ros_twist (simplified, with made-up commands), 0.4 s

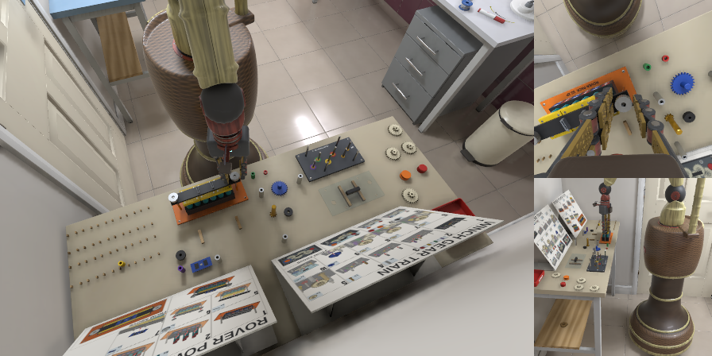R 458 -147 103, -1 0 -100, 54 84 -1, 31. Base. Camera 812 -298 774, -38 29 -88, 57 82 2

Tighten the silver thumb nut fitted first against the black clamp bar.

twist: {linear: {x: -0.001, y: -0.001, z: 0.001}, angular: {x: 0.02, y: -0.01, z: 0.02}}
gripper: {position: 0.001}
cmd_vel: {linear: {x: 0.000, y: 0.000}, angular: {z: 0.000}}
